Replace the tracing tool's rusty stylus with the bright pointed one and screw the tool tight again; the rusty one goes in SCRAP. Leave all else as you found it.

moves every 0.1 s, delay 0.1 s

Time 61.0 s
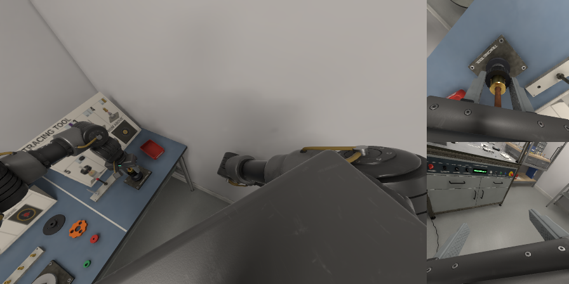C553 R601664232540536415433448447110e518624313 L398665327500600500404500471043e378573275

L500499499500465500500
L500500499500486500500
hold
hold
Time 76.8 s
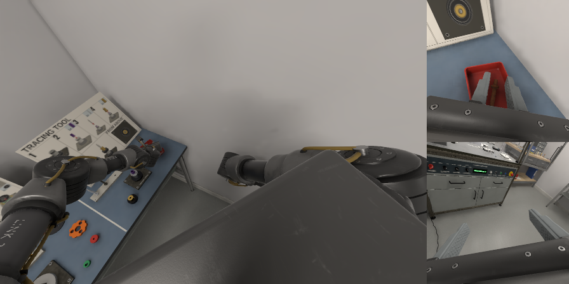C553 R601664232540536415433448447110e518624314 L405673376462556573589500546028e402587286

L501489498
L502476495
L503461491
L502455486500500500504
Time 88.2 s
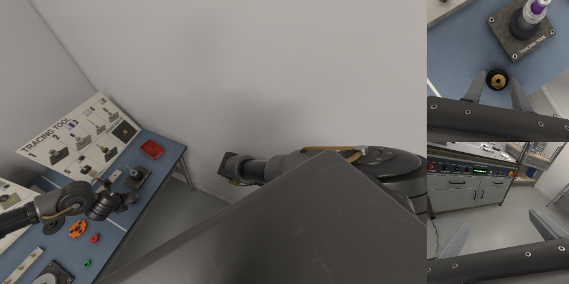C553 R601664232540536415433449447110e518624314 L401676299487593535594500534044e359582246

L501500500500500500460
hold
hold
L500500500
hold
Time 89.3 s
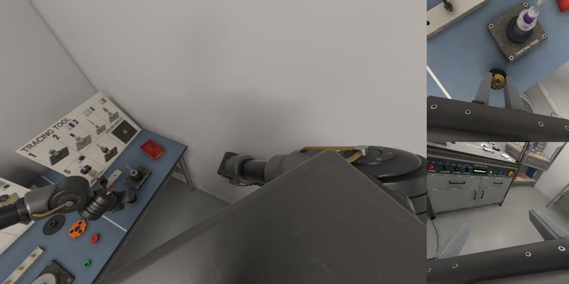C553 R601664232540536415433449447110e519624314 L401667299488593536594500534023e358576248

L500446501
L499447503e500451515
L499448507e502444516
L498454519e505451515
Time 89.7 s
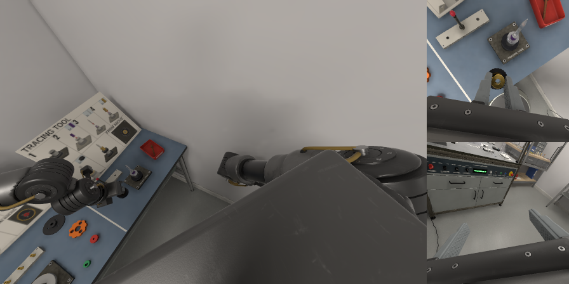C553 R601664232540536415433449447110e518624314 L401645299488593536594500534023e357559253

L497463532e508462513
L495478543e511476516
L495490549
L495500547
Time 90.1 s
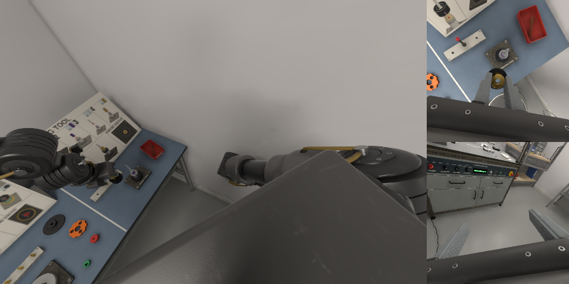C553 R601664232540536415433448447110e518624314 L400630311487593535594500534023e360543259

L496505540
L497510525
L499512510
L500509501
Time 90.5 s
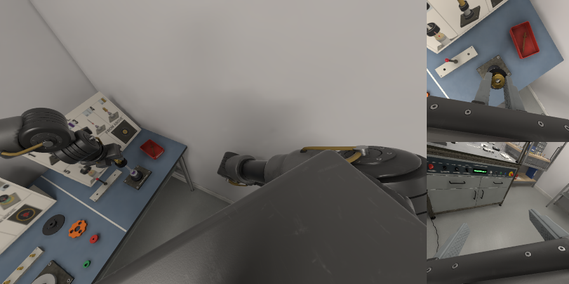C553 R601663231540536415433448447110e518624313 L398632327487593535594500534023e365545265

hold
hold
hold
L501507500
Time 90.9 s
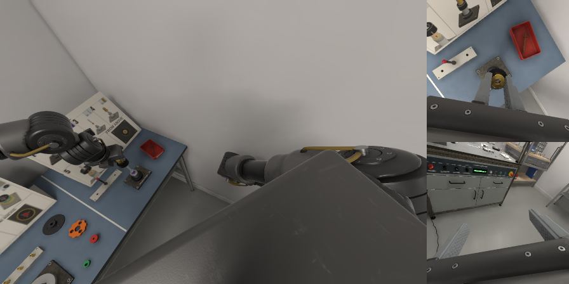C553 R601663232540536415433449447110e518624314 L398634328487593535594500534023e365547266

L500514500
L500519500
L500521500
L500521500
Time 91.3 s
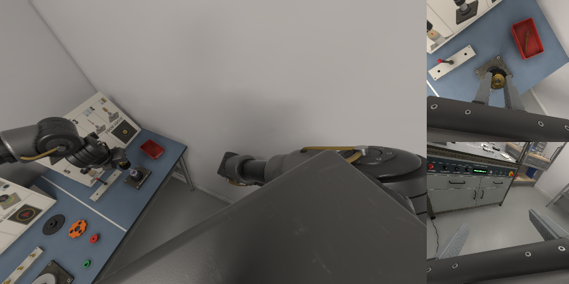C553 R601663232540536415433449447110e518624314 L398640328487593535594500534023e365551266

L501522499
L500522500
L500523500
L500520499e503512501
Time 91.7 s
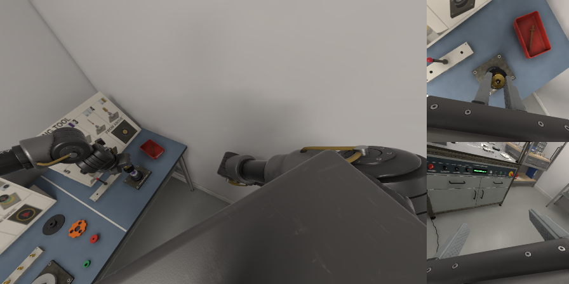C553 R601663232540536415433448447110e518624314 L398650328487593535594500534023e366557266

L500516499e502507501
L500512500
L501511500
L501510499
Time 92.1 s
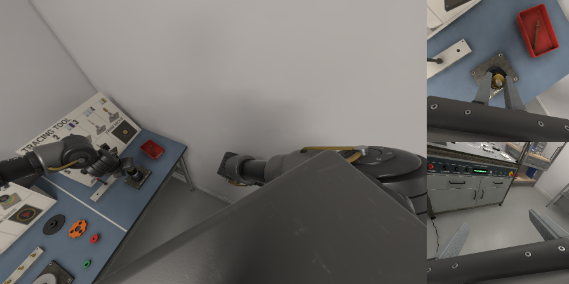C553 R601664232540536415433449447110e518624314 L398657328487593535594500534023e367562267

L500509500
L500505500
hold
hold
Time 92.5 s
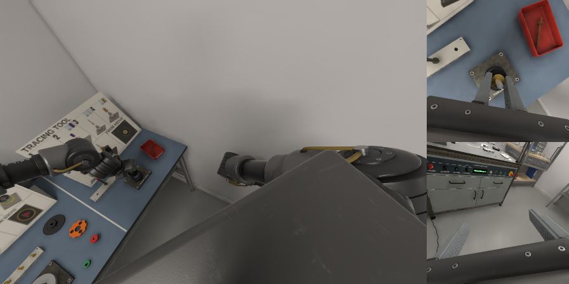C553 R601664232540536415433449447110e518624314 L398660328487593535594500534023e367565267

hold
L500500500500500500533
hold
hold
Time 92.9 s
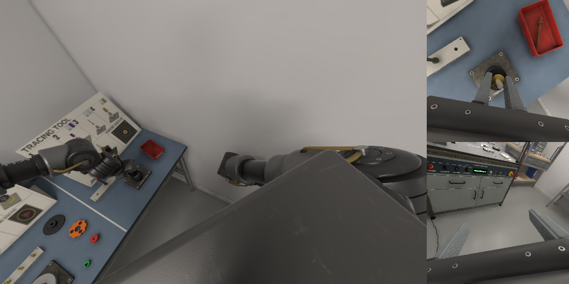C553 R601664232540536415433448447110e518624314 L398660328487593535594500534029e367565267

hold
hold
hold
L500500500498500499500
L500501500494500498500
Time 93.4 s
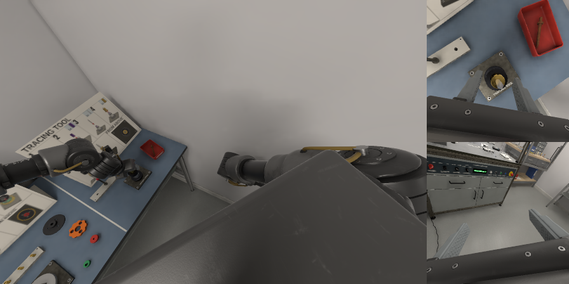C553 R601664232540536415433448447110e518624314 L398660328487593535594500534056e367565267

L500502500489500496500
L501502499485500495500
L500502499483500494500
L500502499483500494500
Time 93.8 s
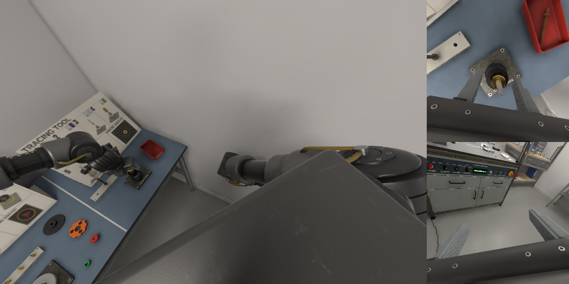C553 R601664232540536415433449447110e518624314 L398661328492597522594500534056e370564271

L501502499486500495500
L501501499490500497500
L500501499494488498500
L500501500498466499500
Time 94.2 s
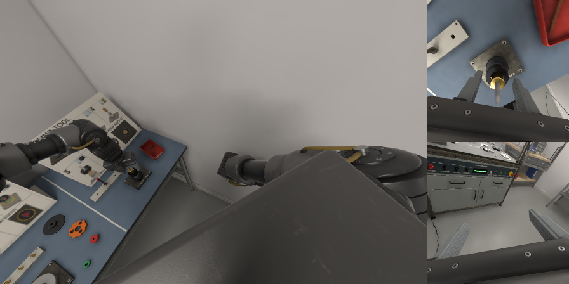C553 R601664232540536415433448447110e518624314 L398662327499600502594500534056e377563277

L500502500500450500500
L499502500500445500500
L500502500500444500500
L500502500500445500500
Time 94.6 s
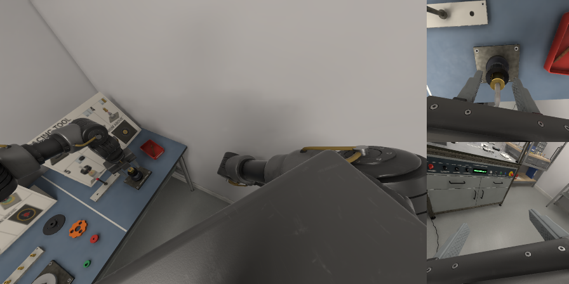C553 R601664232540536415433449447110e518624314 L398663327500600500557500582056e377568277

L500502500500444500500e500506498
L500502499500444500500e500501500
L500501500500445500500e500501500
L500501500500444500500e500502499
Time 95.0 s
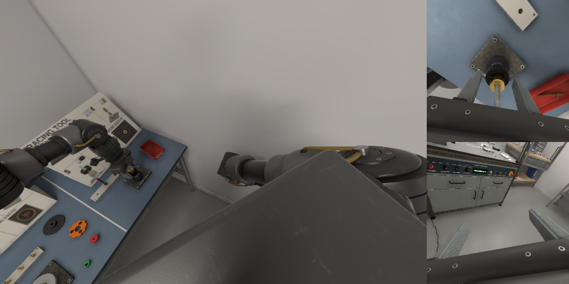C553 R601664232540536415433448447110e518624314 L398663327500600500481500598056e377571276

L500502500500444500500e501501501
L500502500500445500500e501502500
L500502500500445500500e501503500
L500502500500444500500e500502499
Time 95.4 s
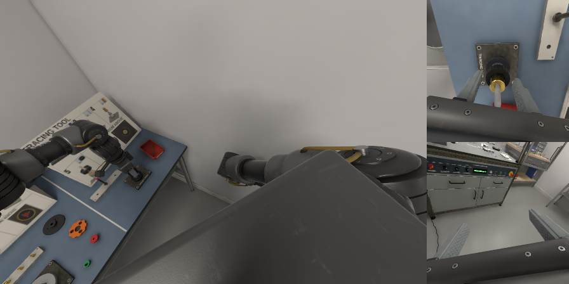C553 R601664232540536415433449447110e518624314 L398664327500600500416500555056e378572276

L500502499500443500500e500502500
L500502499500443500500e500502499
L500502500500444500500
L500502500500444500500
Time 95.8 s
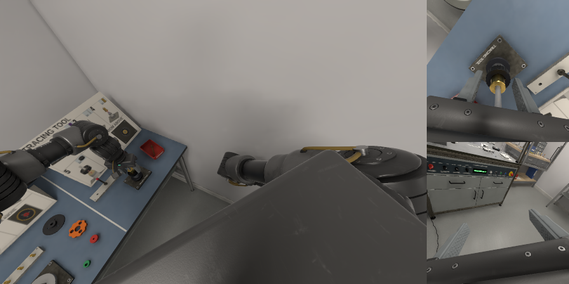C553 R601663232540536415433448447110e518624314 L398665327500600500401500487056e378573276

L501501500500456500500
L500500500500478500500
L500500500
hold
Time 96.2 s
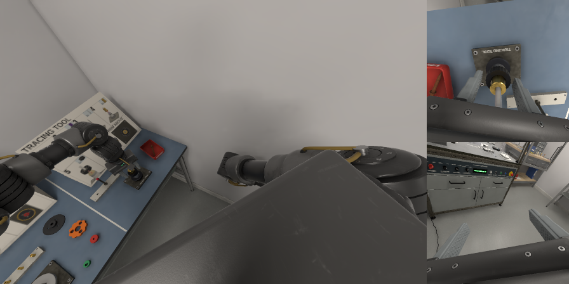C553 R601664232540536415433449447110e518624314 L398665327500600500432500427056e378577275

L500500500500500500474
hold
hold
hold
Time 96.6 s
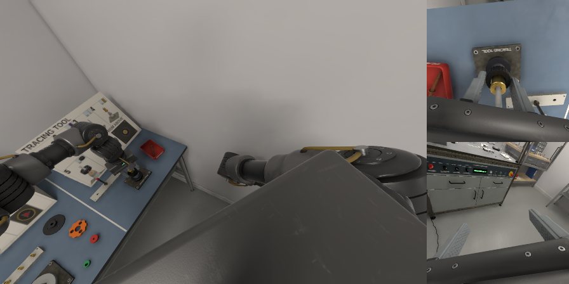C553 R601664232540536415433448447110e518624314 L398665327500600500433500426045e378577275

L501500500
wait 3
L501500500500514499500
L501500500500529499500e499491503
L501500500500542500500
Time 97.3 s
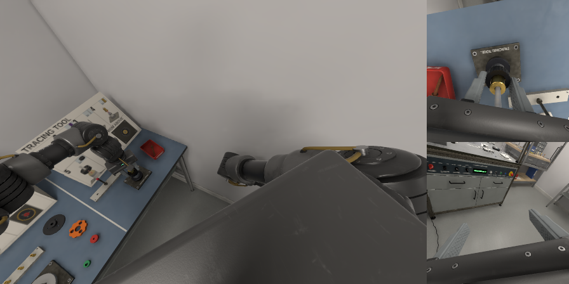C553 R601664232540536415433449447110e518624314 L398666327500600500424500435042e378576275

L501500500500550500500
L501500500500554500500
L501500500500555500500
L501500500500555500500e500485504
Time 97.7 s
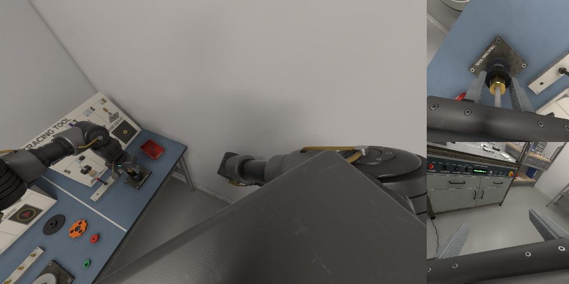C553 R601664232540536415433449447110e518624314 L398666327500600500400500501042e378572276

L500500500500555500500
L500500500500554500500
L500500500500555500500
L500500500500555500500
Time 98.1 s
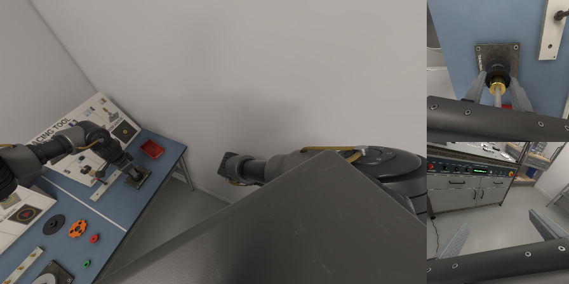C553 R601664232540536415433448447110e518624314 L398665327500600500430500572042e378567278

L500500500500554500500e505485508
L500500500500555500500
L500500500500555501500
L500500500500554501500
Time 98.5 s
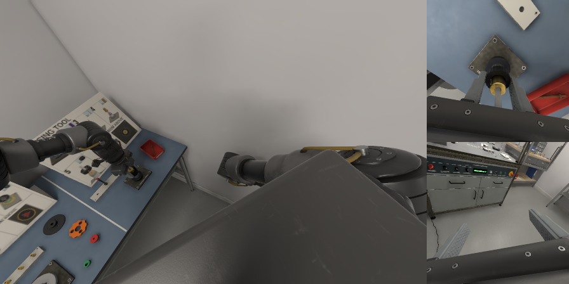C553 R601664232540536415433449447110e518624314 L398666327500600500502500600042e379561280

L500500500500555500500
L500500501500554500500e503494503
L500500501500555500500e501499501
L500500501500554500500e500502500
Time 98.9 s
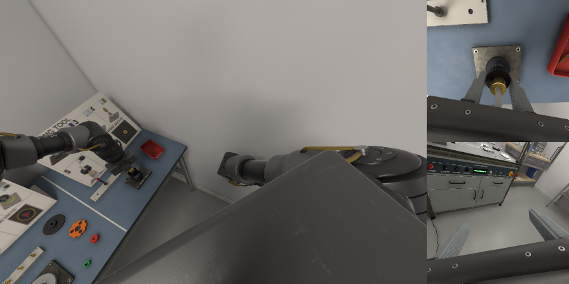C553 R601664232540536415433448447110e518624314 L398666327500600500572500569042e381557282

L500500501500554500500e501500501
L500500501500554500500e500501499
L500500501500555500500e500500499
L500500501500554500500e500500499
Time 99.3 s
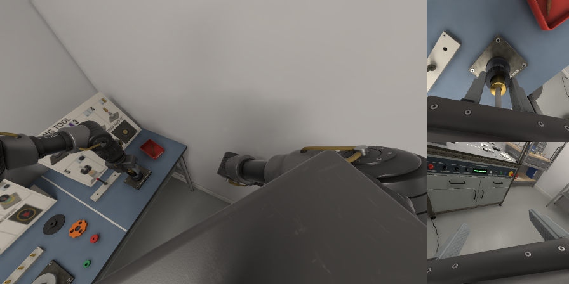C553 R601664232540536415433449447110e518624314 L398666327500600500600500498042e381557282

L500500501501555500500e499500500
L500500501500555500500e499501498
L501500501500555500500e500500499
L501500501500555500500e500500499
